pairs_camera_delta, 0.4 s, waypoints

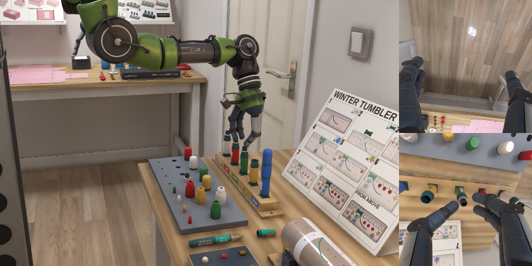R 120 15 1150, -11 87 48, -49 -46 74, 22, tips 0 -19 145, 12 19 146, -12 19 146. L -477 -364 1859, -2 94 33, -93 10 -35, 126, tips 0 75 145, 12 -74 147, -12 -74 147. Base. Camera 519, 2 -94 -33

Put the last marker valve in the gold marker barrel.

R: position x=-120 y=+38 z=-3 rotation rx=-0.9 ry=-25.6 rz=-9.5 grip=+1 thumb thumb_x=+0 thumb_y=+0 thumb_z=+0 index index_x=+0 index_y=+1 index_z=+0 middle middle_x=+0 middle_y=+0 middle_z=+0 | L: position x=+0 y=+0 z=+0 rotation rx=+0.1 ry=+0.0 rz=+0.0 | base forward=+0 left=+0 turn_left=+0.0
